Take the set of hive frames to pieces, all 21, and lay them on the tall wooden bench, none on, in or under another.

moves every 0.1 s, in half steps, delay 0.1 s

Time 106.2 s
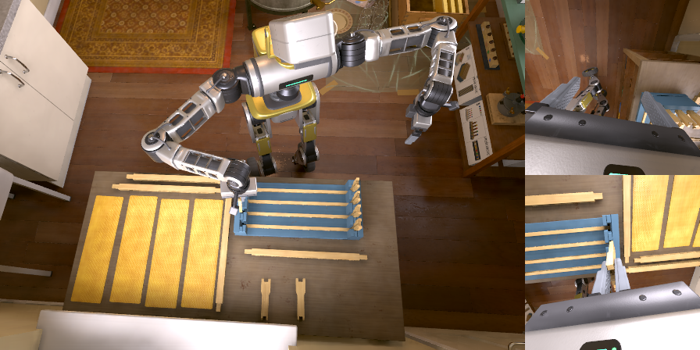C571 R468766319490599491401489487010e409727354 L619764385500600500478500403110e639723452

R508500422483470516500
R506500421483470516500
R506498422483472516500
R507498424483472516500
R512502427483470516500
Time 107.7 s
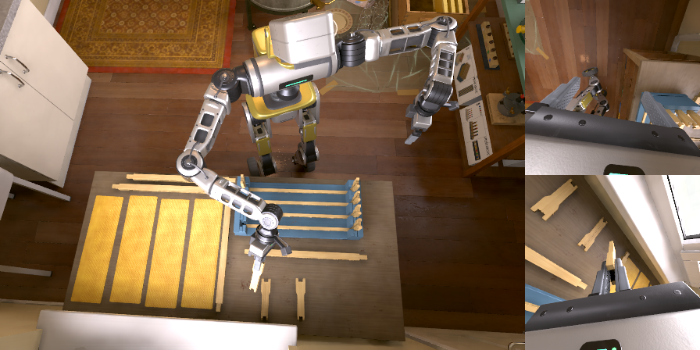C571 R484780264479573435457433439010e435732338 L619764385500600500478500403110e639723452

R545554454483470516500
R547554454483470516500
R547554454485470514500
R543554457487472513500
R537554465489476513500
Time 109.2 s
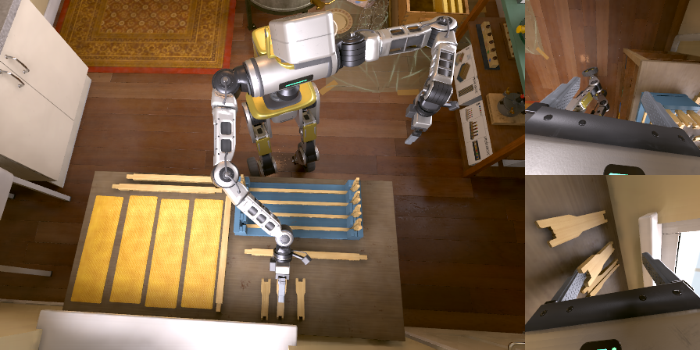C571 R502808246495554416497416446101e457748337 L619764385500600500478500403110e639723452

hold
R501506514
R501512529
R501510537
R501498537
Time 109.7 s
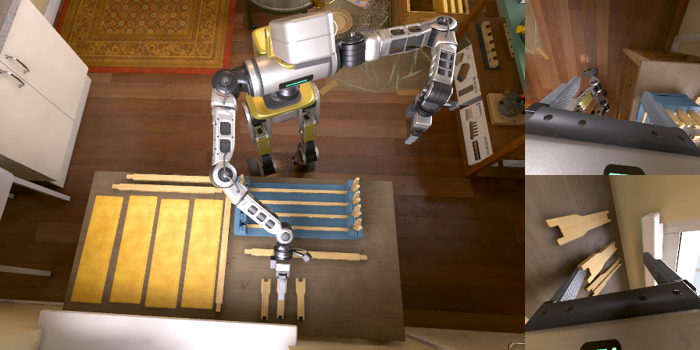C571 R503809249495554416497416446105e455749337 L619764385500600500478500403110e639723452

R501470541502500500500
R498444544501502498500
R489448548507512494500e465466498
R480466552516524490500e479470497
R476478553518530490500
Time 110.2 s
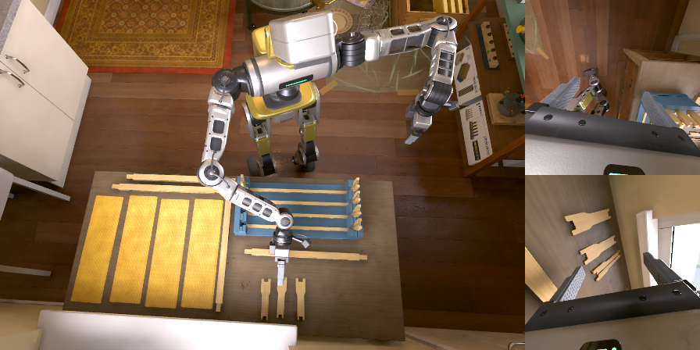C571 R501800261493556418493417444105e446743337 L619764385500600500478500403110e639723452

R474484554518530488460
R472486556520530487460
R472486556520530487460
R475486557520530487466
R473486560520532489500
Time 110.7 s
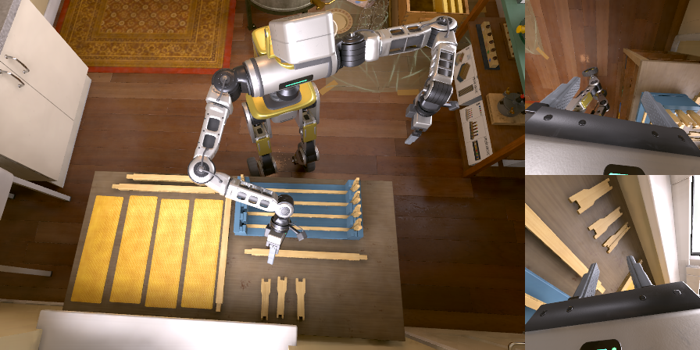C571 R494795276480571433467430436047e440739338 L619764385500600500478500402110e639723452

R473484560518532490500
R477484559518530488500
R477484559520530487500
R477486559520530487500
R477486559520530487500
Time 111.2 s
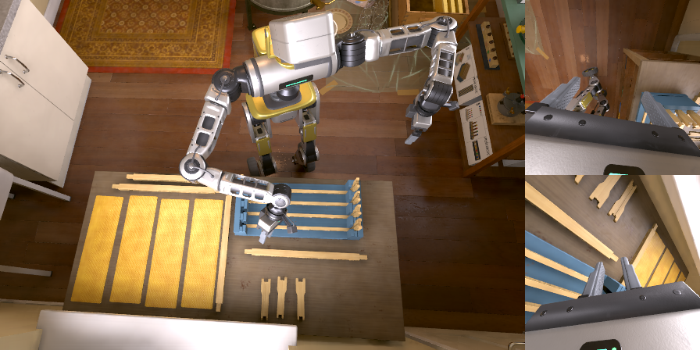C571 R488791293472584453442446438030e434738339 L619764385500600500478500403110e639723452

R477484559520532489500
R475484559520532489500
R477486559520530487500e468494514
R477486557520530487500e466480514
R477484557518530488500e465476517
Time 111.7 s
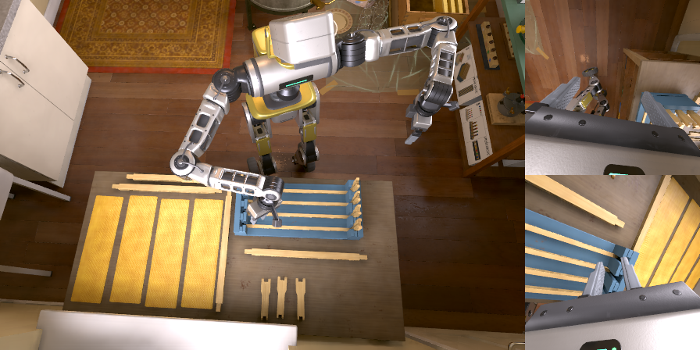C571 R481787309473593477421465450030e427737342 L619764385500600500478500403110e639723452

R477482557518530488500e465486519
R478482557520530489500e467494518
R479484558520530489500
R481482560520530487500
R479482560520530487500
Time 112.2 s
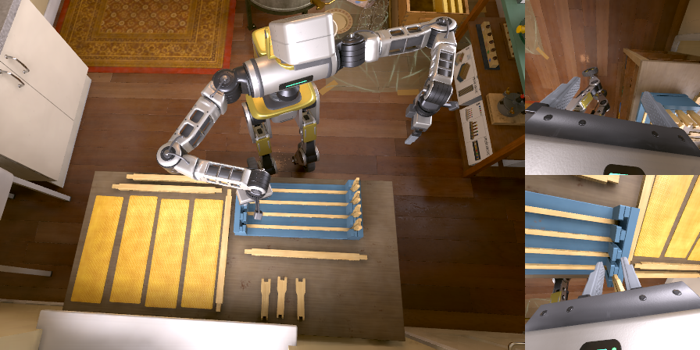C571 R475782325481598500406481470030e417734347 L619764385500600500478500403110e639724452

R479482558520530487500
R480482556518528488500
R482482556518528488500
R485486549516524490500
R488490536513518493500
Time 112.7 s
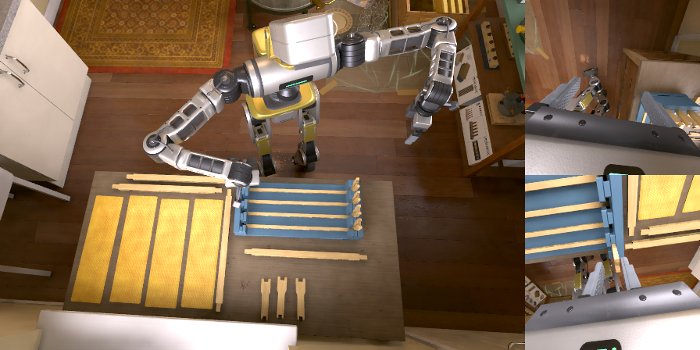C571 R469777341496598520400497496030e405733357 L619764385500600500478500403110e639724452

R494494520507510496500
R497498507504504499500
hold
hold
R500530500
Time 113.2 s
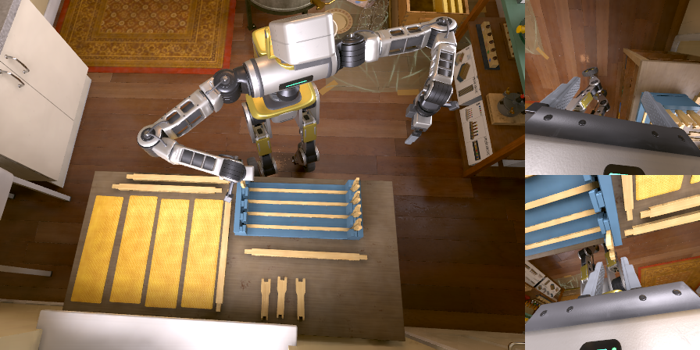C571 R468776346501596526400500505030e402732361 L619764385500600500478500403110e639724452

R500558498
R500564498
R500554500
R500534502
R500516500
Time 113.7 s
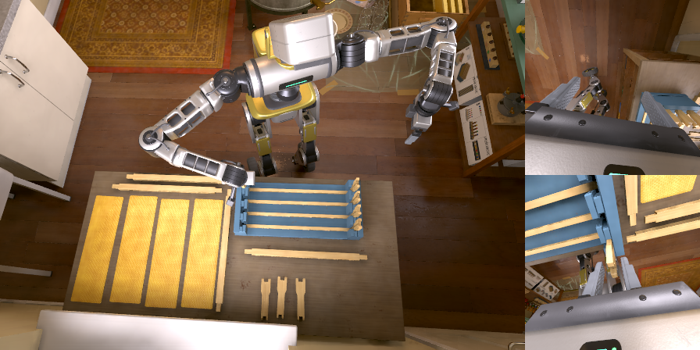C571 R467788346501596527400500505030e402735362 L619764385500600500478500403110e639724452

R500506500
hold
R500500500
R500500498500500500470
hold
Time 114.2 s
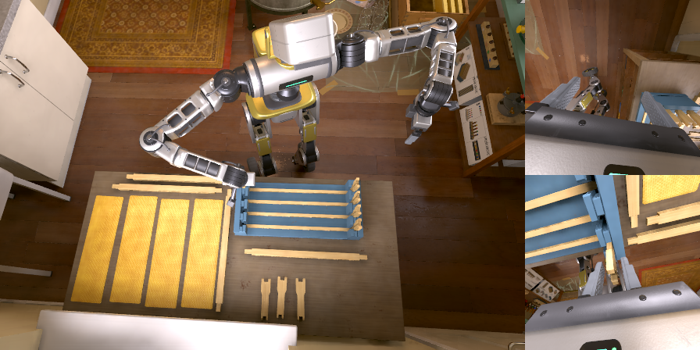C571 R468790346501596526400500505030e402736362 L619764385500600500478500403110e639724452

R500500500
hold
R500496500
R500476500
R500454500e496482501
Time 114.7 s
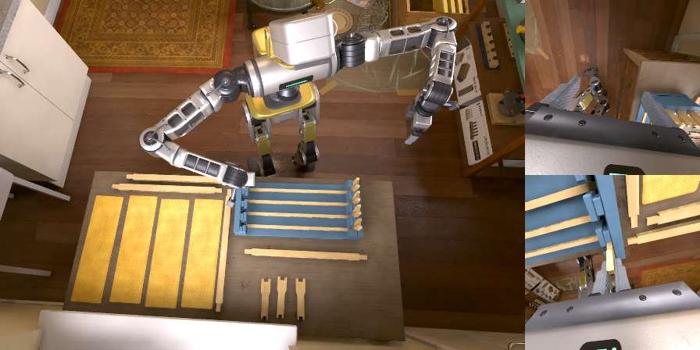C571 R467790346501596527400500505010e402736362 L619764385500600500478500403110e639724452

R499432502e500474498
R498418500
R499418502
R499428502
R500458500
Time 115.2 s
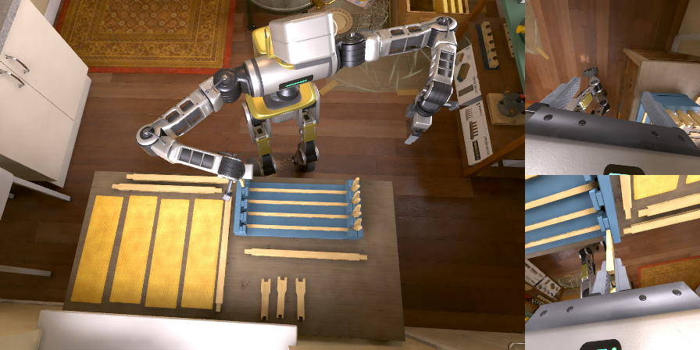C571 R467770346501597526400500505010e402730361 L619764385500600500478500403110e639724452

hold
hold
hold
R502500467490492502500
R506500431482484504500
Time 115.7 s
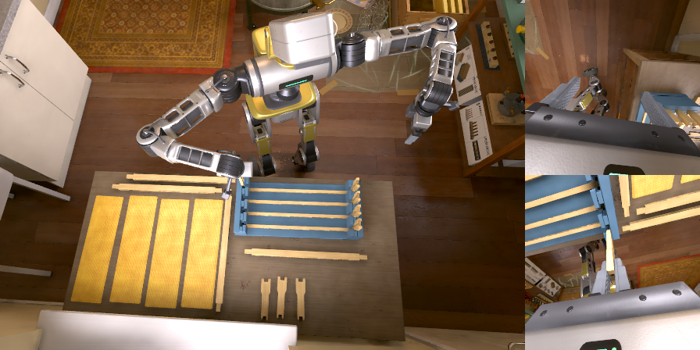C571 R467766345501597526400500504010e402729361 L619764385500600500478500403110e639724452

R507498410477480506500
R505498402473478506500
R507498398473478506500
R509500393473476506500
R509502393471476507500
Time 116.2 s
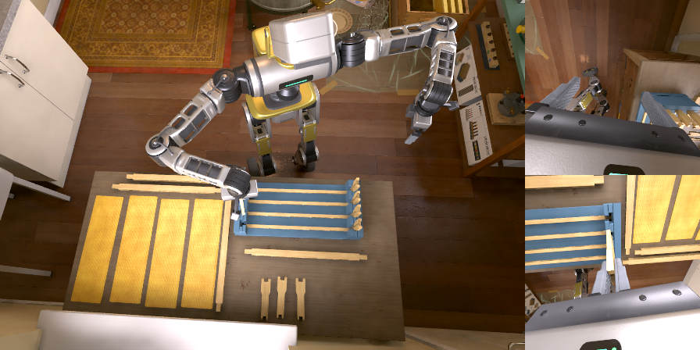C571 R469766320493600503401493485010e411729352 L619764385500600500478500403110e639724452

R508502397471476509500e529490477
R506504404474474510500
R505508408474474512500
R505516417477474514500
R504522423479474515500
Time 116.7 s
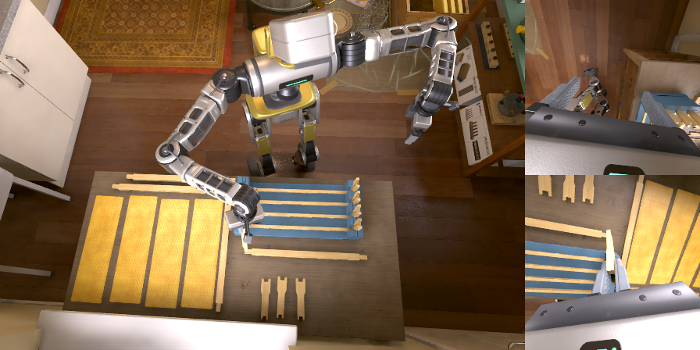C571 R471768293486596477409478466010e420728346 L619764385500600500478500403110e639723452

R500528432482474519500
R500530440482474521500
R500534449485474522500
R501536454487476524500
R502538456488476526500
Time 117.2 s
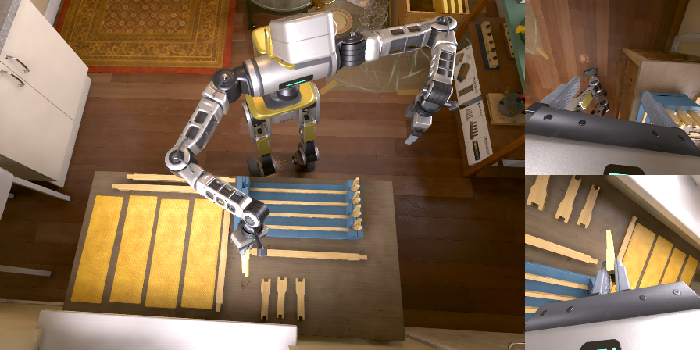C571 R472776276476588458425456450010e426731342 L619764385500600500478500403110e639723452

R502538458487476524500
R502538458487476524500
R502538458487476524500
R500536457489476523500
R498536457489476523500
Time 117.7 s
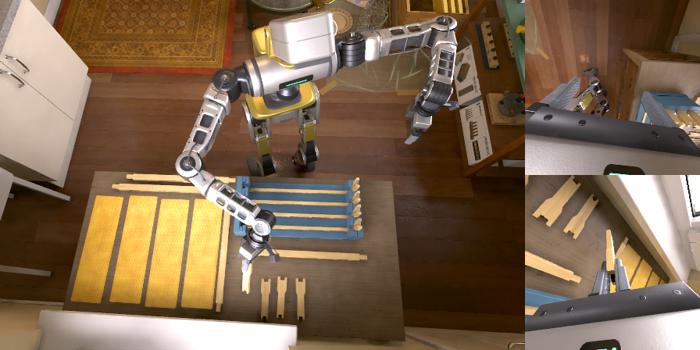C571 R472786264468575443450435442010e432735340 L619764385500600500478500403110e639723452

R500536457488476526500
R500534457488476526500
R500534459489474523500
R501536463489476523500
R504538464489478521500
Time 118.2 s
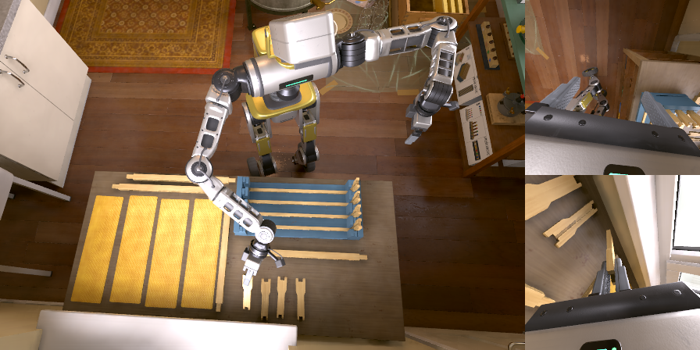C571 R472796253467561428481421442010e438740338 L619764385500600500478500403110e639723452

R503538469490482517500
R502538481494488510500
R500538492
R500528498e512508499
R500514502500500500540e509496496
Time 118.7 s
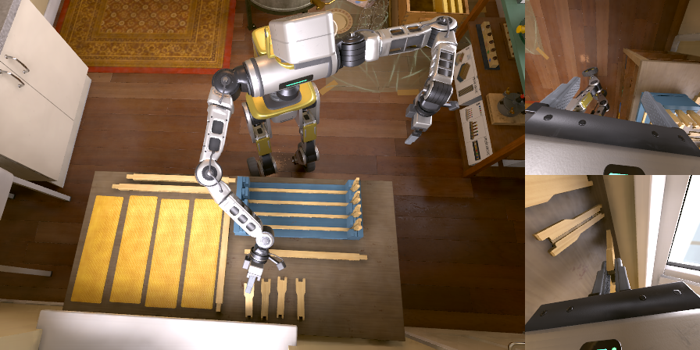C571 R472806247470553421497416445010e444746338 L619764385500600500478500403110e639723452

R500502500500500500540
R498500500500500500540
R498500500500500500540
R500500500500502500540
R500500500500502500518
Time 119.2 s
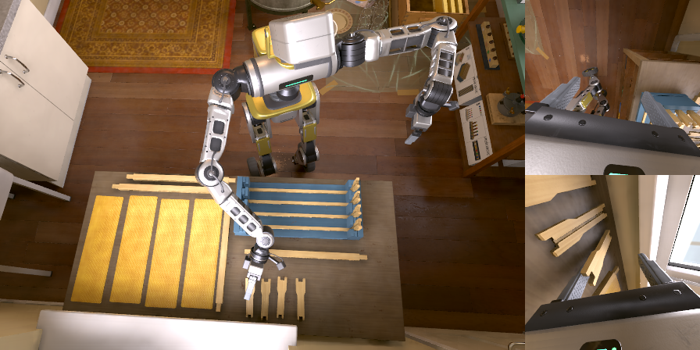C571 R472807247470553421497416446098e445746338 L619764385500600500478500402110e639724452

R500502500500500500500
hold
hold
hold
hold
R502506516
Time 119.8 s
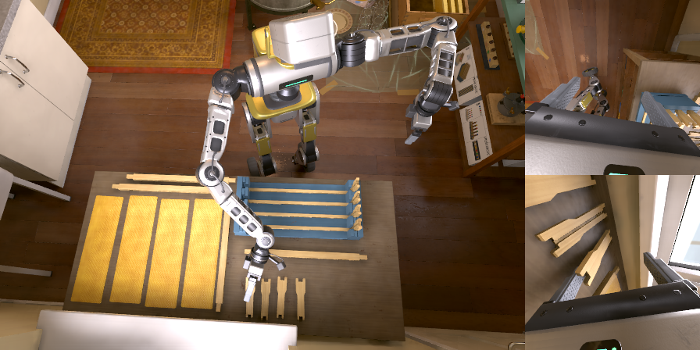C571 R472807247469553421497416446105e445746338 L619764385500600500478500403110e639724452

R502510533
R501508541
R501496541
R503464540504500499500
R508432535508500498500
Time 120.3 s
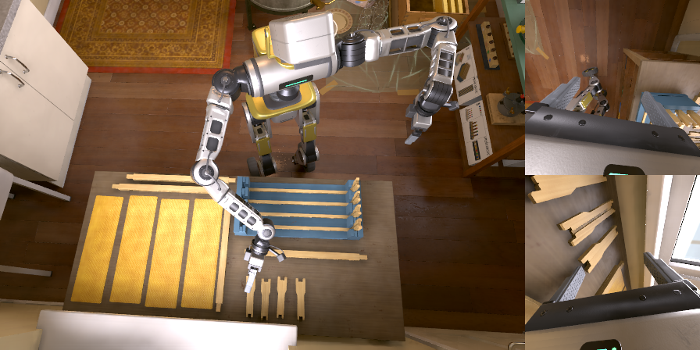C571 R473808255469553421497416446105e440745339 L619764385500600500478500403110e639724452

R515428529519500493500
R520440524530500489500
R526444523536502485500
R526444525538502485460
R528444524538500487460
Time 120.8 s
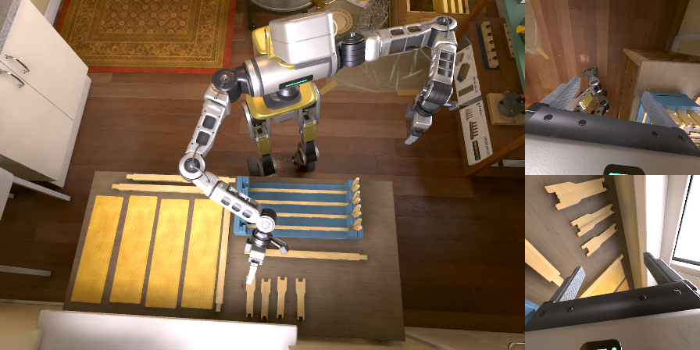C571 R477792263474570433490430430105e434734339 L619764385500600500478500403110e639724452

R529444526536500487460
R529444526536500485460
R526444525534500486500
R522452522530500489500
R519462518524500490500
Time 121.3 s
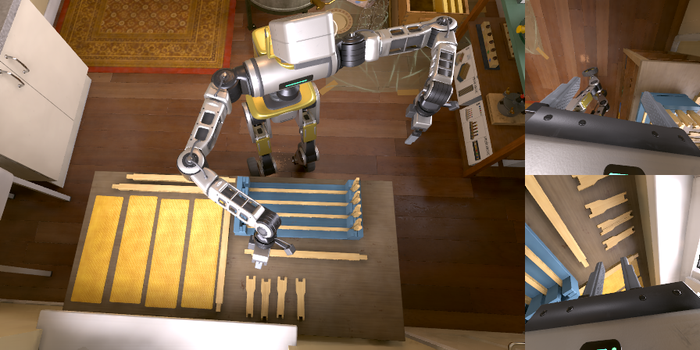C571 R485776271485591461483459410030e437726337 L619764385500600500478500403110e639724452

R511478510513500495500
hold
hold
hold
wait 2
B500500506
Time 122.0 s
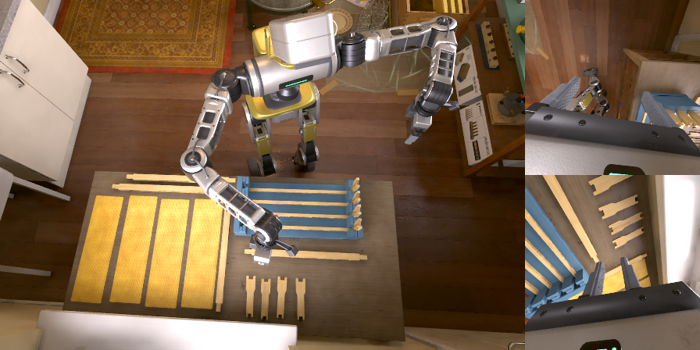C571 R487771273489595472482470406030e440723337 L619764385500600500478500403110e639724452

B500500517
B500500530
R504500501 B500500542
R504500501500498500500 L500500502 B500500552
B500500560
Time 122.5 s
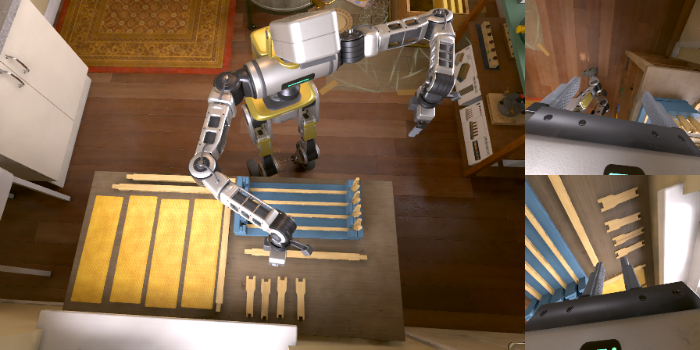C571 R501771272491595471490470405030e449723331 L623764394500600500486500401110e638724463

R502500500 L500500502 B500500567
B500500572
B500500574
L500500502 B500500575
B500500574
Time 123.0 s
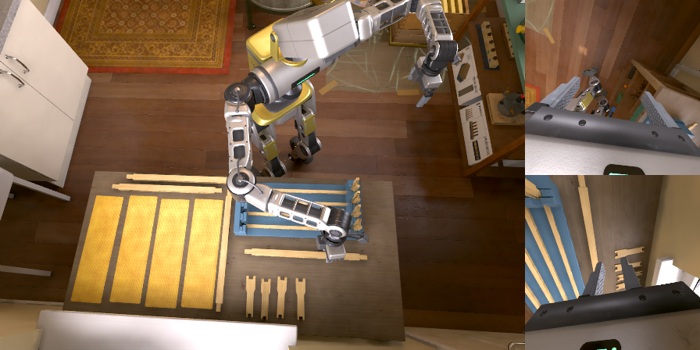C571 R545771275499595470515470406030e478723319 L630764425500600500512500401110e626724496

L500500500 B500500570
B500500564
B500500557
B500500548
B500500537
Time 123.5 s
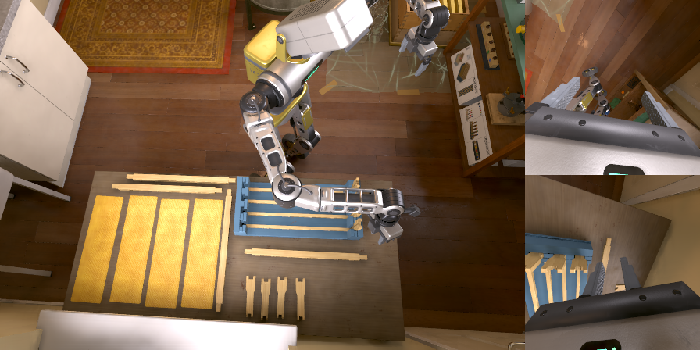C571 R585771290507595471539470413030e510723315 L629764457500600500537500407110e607724524

R498500499 L500500498 B500500526
B500500514
R497500497 L501500496
L501500498
R500500500
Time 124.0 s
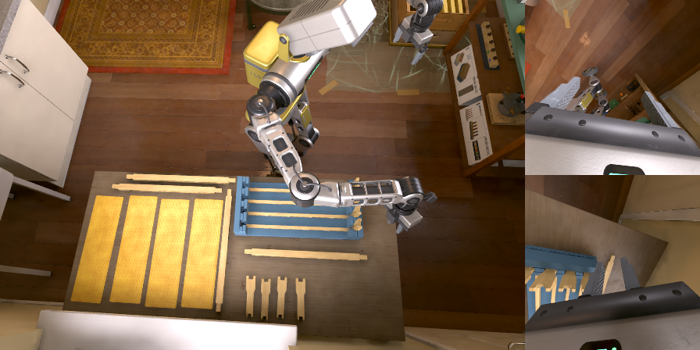C571 R597771297509595471546470417030e520723316 L627764467500600500545500411110e599724532

hold
hold
hold
hold
R496500501499512496500
R490502500500524492500
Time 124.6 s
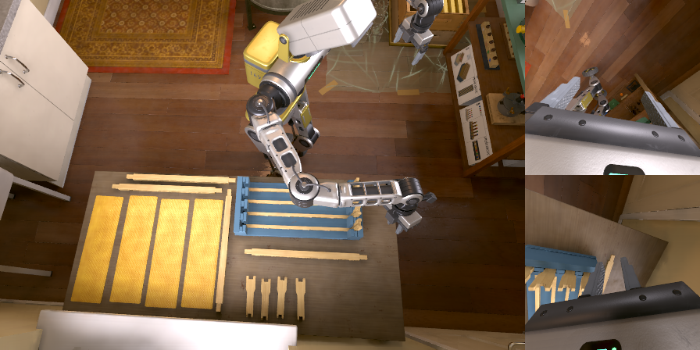C571 R597771297510595471546470417030e519723316 L627764467500600500545500411110e600724532

R486502501499530488500
R484502502499534486500
R484504504499536488500
R484504502499536488500
R486504501499536488500
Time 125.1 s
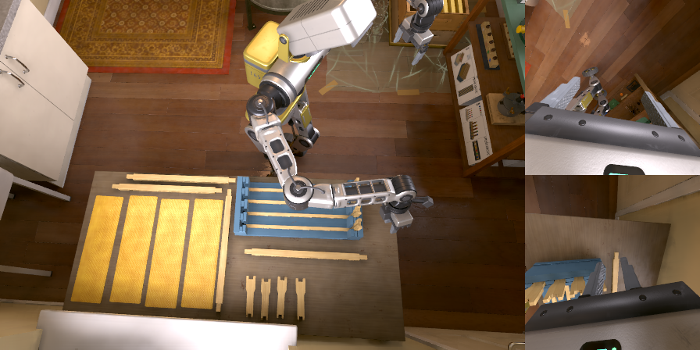C571 R593771297511594468517466408030e515724314 L627764467500600500545500411110e600724532

R486504501501536485500
R486502503499534486500
R486502503499534488500
R484502502499536488500
R484504502499536488500
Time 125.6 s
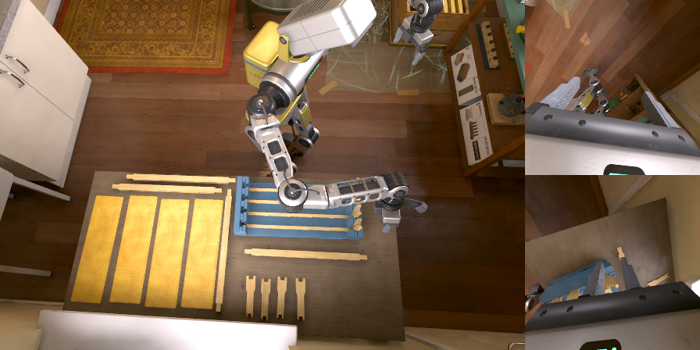C571 R589772298511592463481465408030e511726312 L627764467500600500545500411110e600724532

R484504502501536487500
R484502502501536485500
R484502502499534486500
R484502504499534488500
R486502503499536488500
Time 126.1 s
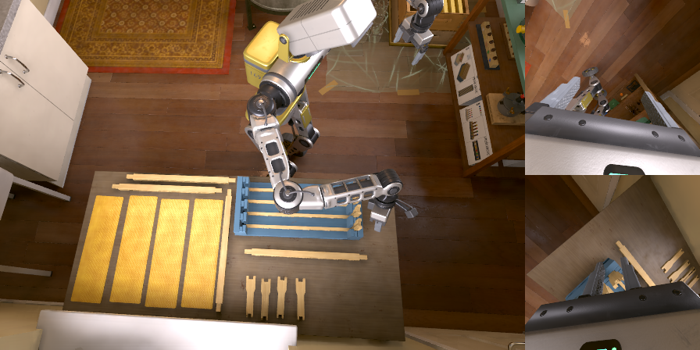C571 R585773298510591459447470421030e508728311 L627764467500600500545500411110e600724532

R486502501499536488500
R484504502499534488500
R484504502499534488500
R484504504499536488500
R484504504499536486500
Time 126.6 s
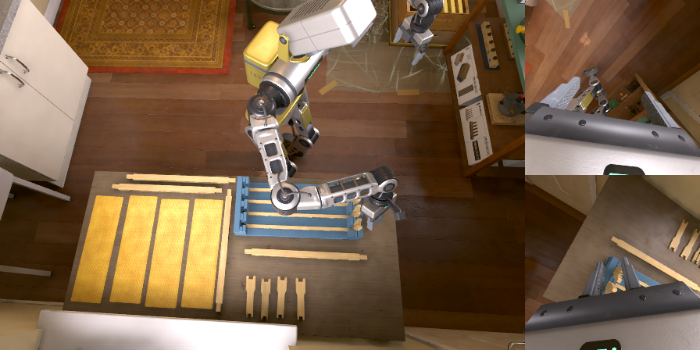C571 R580774299506589456421478443030e506729311 L627764467500600500545500411110e600724532

R482504504499536486500
R482502504501536487500
R484502502501534487500e496498499
R484504502499534488500
R484504504499536488500
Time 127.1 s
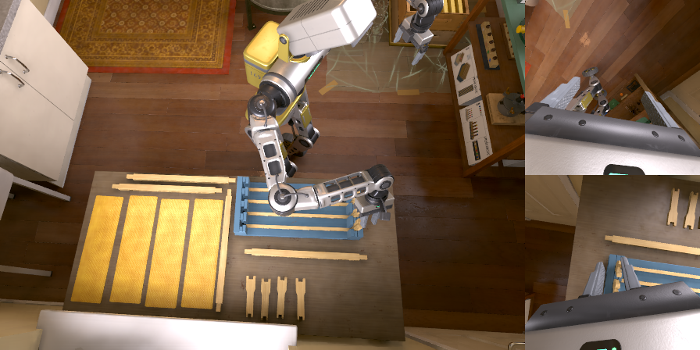C571 R576775300502589454404489474030e504730311 L627764467500600500545500411110e600723532

R484504504499534488500
R486504503500530490500
R490502500500524492500
R494500499499512496500
R498500500500504498500
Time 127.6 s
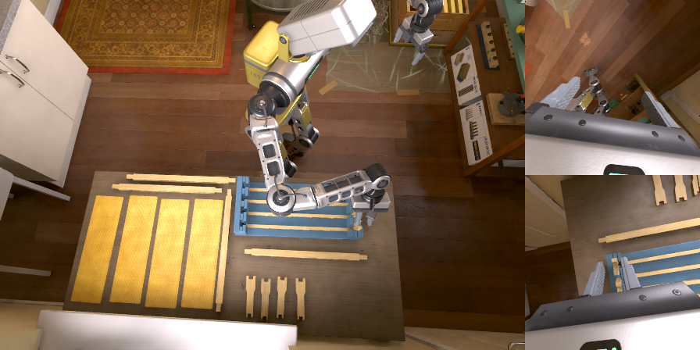C571 R572775301498588453400499504030e503732310 L627764467500600500545500411110e600723532

hold
hold
R500530500
R500560500
R498564499
